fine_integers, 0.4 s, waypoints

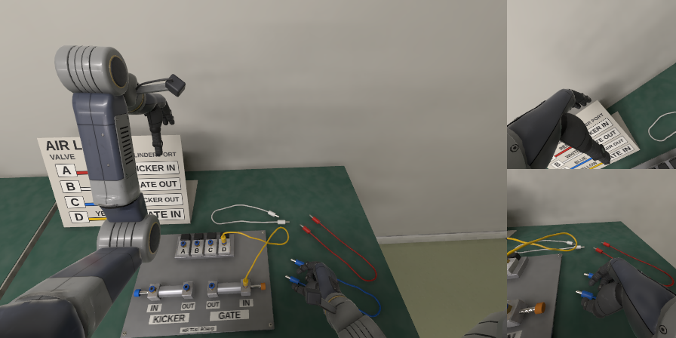R 305 -136 34, 26 51 -82, 89 -46 0, 14, tips 15 27 125, 15 68 126, 7 44 74, -10 41 66, -21 39 59. L 560 193 343, 0 0 -100, -100 0 0, 96, tips 15 12 123, 21 -106 124, 4 -106 125, -13 -107 122, -28 -104 102. Base. Camera 112 -4 696, 68 -3 -74, -5 -100 0
30541,-13640,3380,-23313,-14236,-7249,1427,1507,2654,12453,1546,6785,12580,663,4375,7392,-959,4067,6613,-2112,3880,5929,55964,19337,34335,22205,-22205,-33,9600,1501,1197,12309,2112,-10566,12424,401,-10619,12530,-1257,-10691,12154,-2817,-10436,10223,0,0,0

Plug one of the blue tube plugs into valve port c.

30469,-13608,1281,-23313,-14229,-7250,1365,1576,2588,12451,1602,6830,12561,659,4326,7336,-964,4063,6623,-2095,3875,5923,55969,19346,34333,22209,-22214,-27,9600,1501,1197,12309,2112,-10566,12424,401,-10619,12530,-1257,-10691,12154,-2817,-10436,10223,9,15,-5
